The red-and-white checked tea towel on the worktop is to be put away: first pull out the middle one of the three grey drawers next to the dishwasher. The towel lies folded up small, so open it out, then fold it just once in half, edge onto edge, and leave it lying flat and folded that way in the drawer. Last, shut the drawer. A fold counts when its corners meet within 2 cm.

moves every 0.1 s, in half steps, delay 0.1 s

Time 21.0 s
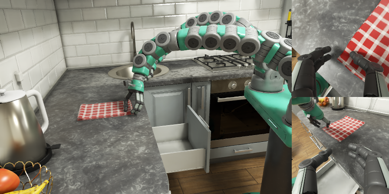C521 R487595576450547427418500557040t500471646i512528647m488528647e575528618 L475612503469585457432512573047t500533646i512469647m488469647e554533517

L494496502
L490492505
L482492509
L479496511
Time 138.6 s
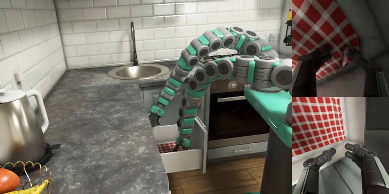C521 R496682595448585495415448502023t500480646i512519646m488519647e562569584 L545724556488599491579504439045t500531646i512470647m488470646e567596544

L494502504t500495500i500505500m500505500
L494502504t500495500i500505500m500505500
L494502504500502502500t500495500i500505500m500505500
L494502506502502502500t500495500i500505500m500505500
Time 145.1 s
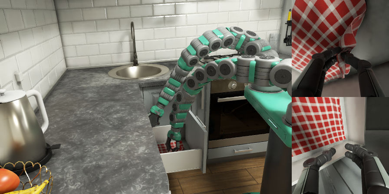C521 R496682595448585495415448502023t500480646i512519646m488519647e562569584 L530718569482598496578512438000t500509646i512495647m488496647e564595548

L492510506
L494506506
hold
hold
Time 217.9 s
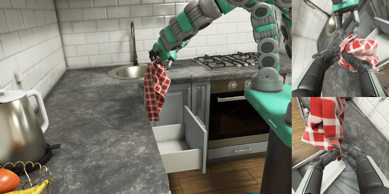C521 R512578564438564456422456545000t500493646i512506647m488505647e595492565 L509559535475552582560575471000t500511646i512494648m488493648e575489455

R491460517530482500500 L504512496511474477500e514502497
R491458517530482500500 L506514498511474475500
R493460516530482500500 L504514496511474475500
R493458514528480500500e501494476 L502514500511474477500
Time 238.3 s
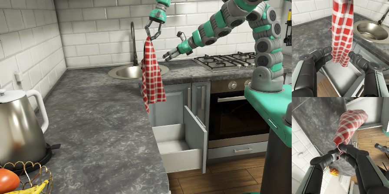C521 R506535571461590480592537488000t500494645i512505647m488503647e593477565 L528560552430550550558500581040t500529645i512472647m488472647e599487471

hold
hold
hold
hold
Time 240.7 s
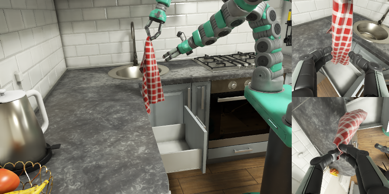C521 R506535571461590480592537488000t500494645i512505647m488503647e593477565 L528560552430550550558500581040t500529645i512472647m488472647e599487471

hold
hold
hold
hold
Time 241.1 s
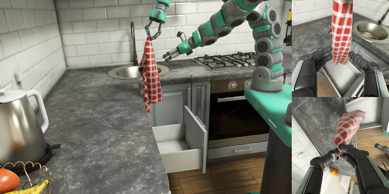C521 R506535571461590480592537488000t500494645i512505647m488503647e593477565 L528560552430550550558500581040t500529645i512472647m488472647e599487471

hold
hold
L494500496500506500500
L487500491500512500500
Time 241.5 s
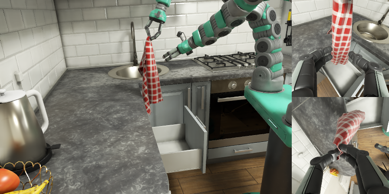C521 R506535571461590480592537488000t500494645i512505647m488503647e593477565 L528560552430550551559500581040t500529645i512472647m488472647e598487470

L481500481500518500500
L472500474500524500500
L466498470500530500500
L464498468502532500500
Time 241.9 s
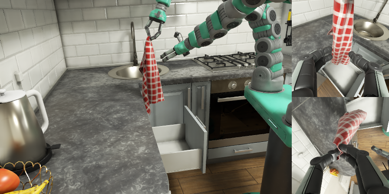C521 R506535571461590480592537488000t500494645i512505647m488503647e593477565 L523560548438550560570500571040t500529645i512472647m488472647e591490459

L462500470502534500500
L460504474500534500500
L453504481500532500500
L453506489500532500500
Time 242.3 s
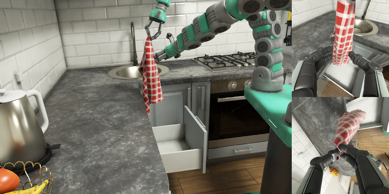C521 R506535571461590480592537488000t500494645i512505647m488503647e593477565 L515560543455550574585500552040t500529645i512472647m488472647e581496448

L449506491500532500500
L448508493500532500500
L450506493502532500500
L456508495502530500500
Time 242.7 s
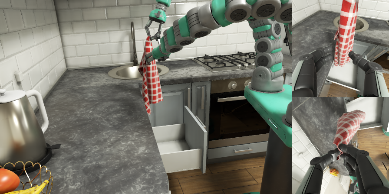C521 R506535571461590480592537488000t500494645i512505647m488503647e593477565 L505562541474551582595500530040t500529645i512472647m488472647e568502449

L466506496500522500500
L478504499500514500500
L490500501
hold
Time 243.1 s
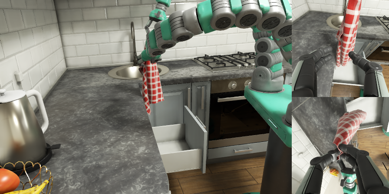C521 R506535571461590480592537488000t500494645i512505647m488503647e593477565 L499562540486550585599500516040t500529645i512472647m488472647e561506452

hold
hold
hold
hold
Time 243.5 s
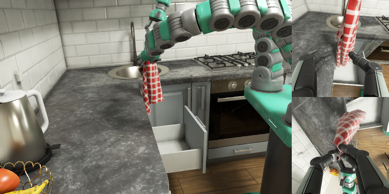C521 R506535571461590480592537488000t500494645i512505647m488503647e593477565 L499562540486550585599500516040t500529645i512472647m488472647e561506452

hold
hold
L496502506t500498500i500503500m500503500
L495504516t500495500i500506500m500505500
L492508529m500505500
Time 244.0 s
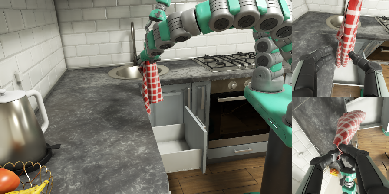C521 R506535571461590480592537488000t500494645i512505647m488503647e593477565 L498563541486550585599500516038t500528645i512473647m488474647e561506452

L488510539t500495500i500506500m500505500
L489510545t500498500i500501500m500501500
L489508545t500497499i500503499m500503499
L490506539t500498500i500502500m500502500
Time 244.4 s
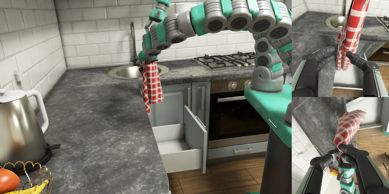C521 R506535571461590480592537488000t500494645i512505647m488503647e593477565 L496565549486550585599500516028t500523645i512478647m488478647e558508460

L490506531i500503499m500502499
L491504525t500494499i500505499m500505499
L491502521t500499500i500499500m500500501
L491502519i500499501m500499501
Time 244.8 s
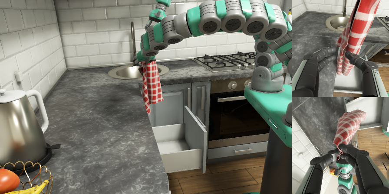C521 R506535571461590480592537488000t500494645i512505647m488503647e593477565 L493566556486550585599500516020t500519645i512482646m488482646e556510468

L493502516t500502501i500498501
L497500510
L496500504
L498500502
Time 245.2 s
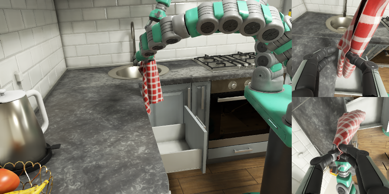C521 R506535571461590480592537488000t500494645i512505647m488503647e593477565 L492566558486550585599500516024t500521645i512480647m488480647e555511471

hold
hold
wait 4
L502500502t500495500i500506500m500505500
L502500504
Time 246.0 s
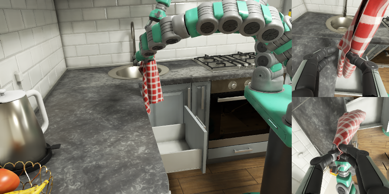C521 R506535571461590480592537488000t500494645i512505647m488503647e593477565 L492566559486550585599500516023t500521646i512480647m488480647e555511471

L504498506t500495500i500506500m500506500
L504498506t500495500i500506500m500506500
L506500504t500495500i500506500m500506500
L506502502t500495500i500506500m500506500
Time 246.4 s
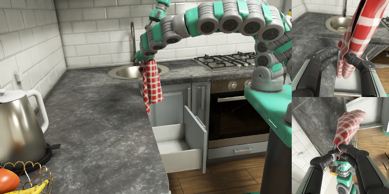C521 R506535571461590480592537488000t500494645i512505647m488503647e593477565 L493566560486550585599500516009t500514646i512488647m488487647e555510471

L506500502t500495500i500506500m500506500
Lt500495500i500506500m500506500
L502500500t500495500i500506500m500506500
Lt500494499i500506499m500506499
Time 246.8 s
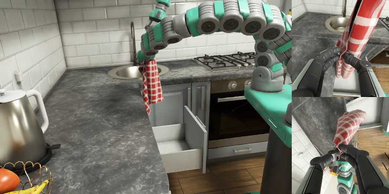C521 R506535571461590480592537488000t500494645i512505647m488503647e593477565 L494566560486550585599500516000t500509646i512494648m488493647e556510471

Lt500497499i500504499m500504499
Lt500492497i500507497m500507497
Lt500487494i500511495m500510495
Lt500484492i500513494m500513494
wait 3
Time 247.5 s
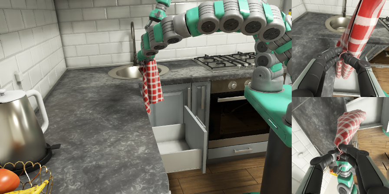C521 R506535571461590480592537488000t500494645i512505647m488503647e593477565 L494566560486550585599500516000t500507646i512497647m488496647e556510471

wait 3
R500500500504494502500 L500500498
R502498498508484504500 L502498496498498502500
R502498498512470507500 L504498494498496502500
R500498498517460509500 L506498492498494502500
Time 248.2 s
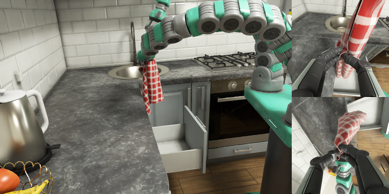C521 R506535571461590480592539494000t500494645i512505647m488503647e593476565 L494566560485550585599500517000t500507646i512497647m488496647e556509470

R500498496521454511500 L505498490496494502500
R502498496523450511500 L503498490496494504500
R502498496523448511500 L505498490496494504500
R502498496523448511500 L507498490496494502500
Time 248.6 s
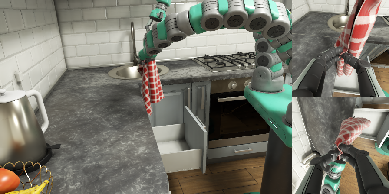C521 R506534570461590480585544530000t500494645i512505647m488503647e593476564 L495565557480552583598503521000t500507646i512497647m488496647e559507468

R502498496523450511500 L505494488496492504500
R502498496523450511500 L505494486496492504500
R502498496521448511500 L509498483496492504500
R502498494521448511500e502506494 L509498481494490504500
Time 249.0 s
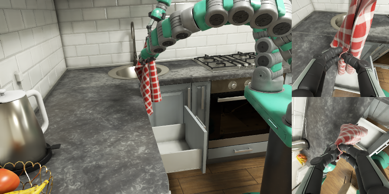C521 R506534569461590480563542566000t500494645i512505647m488504647e594476564 L496564555475553581596506526000t500507646i512497647m488496647e562503465

R502498494523450511500e501506490 L511496479494490504500
R504498494523450513500e504502492 L513496475494490504500
R504498494521448511500e504500494 L513494477492492506500
R504496494523448511500e504496496 L511494475492492506500
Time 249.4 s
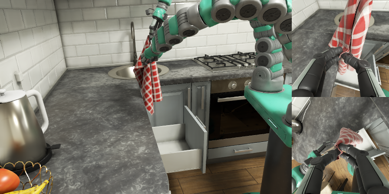C521 R507533568461590480529533590000t500494645i512505647m488504647e594476562 L498564550467555577594511533000t500507646i512497647m488496647e567499462

R504496494523448511500 L513498477494490504500
R502496496523450511500 L513498475494490504500
R502498494521450513500 L513494475492490506500
R504498494521450513500 L512494473490492505500
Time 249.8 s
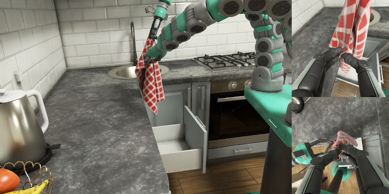C521 R507533566461590480486516598000t500494645i512504647m488504647e595476561 L501563544458557571590517540000t500507646i512497647m488496647e575493459

R504496494523448511500 L515496475490492505500
R504496492523448511500 L512496473492490504500
R504496494523450511500 L514498473492490504500
R504496496523450511500 L515498475492492504500
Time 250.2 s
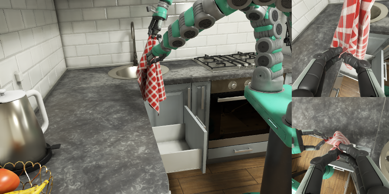C521 R508532565461590480450498586000t500494645i512504647m488504647e595475560 L504562538451560564587523545000t500507646i512497647m488496647e581488459

R502496494521450511500 L513494475492492504500
R502498494519454511500 L511494475492492504500
R502498496515466509500 L509498483494494502500
R502498496510478505500 L507502490496496502500
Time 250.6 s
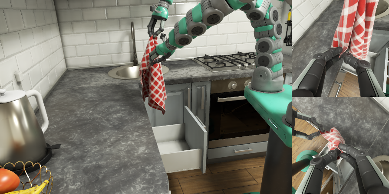C521 R509532564461590480424481563000t500494645i512504647m488504647e596474559 L507561533446561558583528548000t500507646i512497647m488496647e587484460

R502498498506488502500 L504502494
L502500498498500500500
R500500502
hold
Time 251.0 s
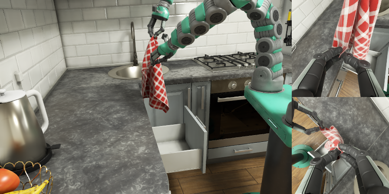C521 R509532563461590480420478556000t500494645i512504647m488504647e596474559 L507561532445561556582530548000t500507646i512497647m488496647e588484461

hold
hold
hold
hold
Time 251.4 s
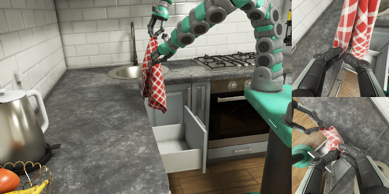C521 R509532564461590480420478556000t500494645i512504647m488504647e596474559 L507561532445562556582530548000t500507646i512497647m488496647e588484461

hold
hold
hold
hold
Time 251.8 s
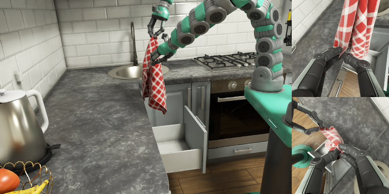C521 R509532564461590480420478556000t500494645i512504647m488504647e596474559 L507561532445562556582530548000t500507646i512497647m488496647e588484461

hold
hold
hold
hold
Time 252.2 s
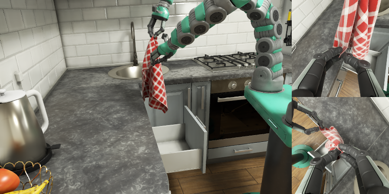C521 R509532564461590480420478556000t500494645i512504647m488504647e596474559 L507561532445562556582530548000t500507646i512497647m488496647e588484461

hold
hold
hold
hold
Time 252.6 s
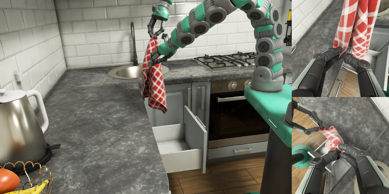C521 R509532564461590480420478556000t500494645i512504647m488504647e596474559 L507561532445562556582530548000t500507646i512497647m488496647e588484461

hold
hold
hold
Lt500488494i500509495m500510495
